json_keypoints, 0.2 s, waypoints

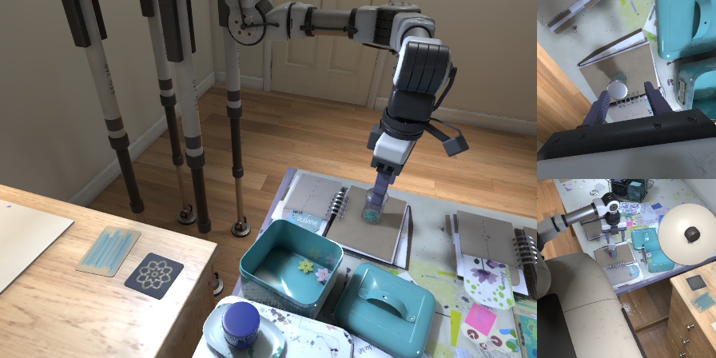R 632 -388 118, 0 0 -100, -25 -97 0, 61. Camera 563 -915 528, -21 74 -63, 95 30 3
{"arm": {"points": [631.5, -387.5, 237.8, 641.7, -348.5, 117.8, 621.8, -426.6, 117.8]}}

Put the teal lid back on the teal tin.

{"arm": {"points": [638.4, -426.0, 238.8, 648.8, -386.9, 118.8, 628.7, -465.0, 118.7]}}
